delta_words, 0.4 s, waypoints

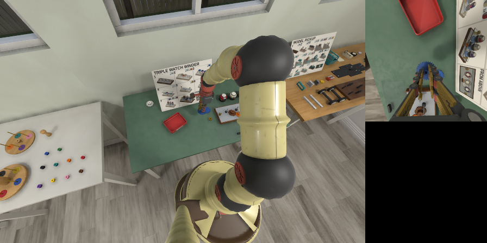R 136 781 513, 1 100 0, -24 0 97, 13. Base. Camera 886, 0 88 47, 100 0 0

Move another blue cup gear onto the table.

R left 12 down 49 tipleft 1 close 5 B500500500
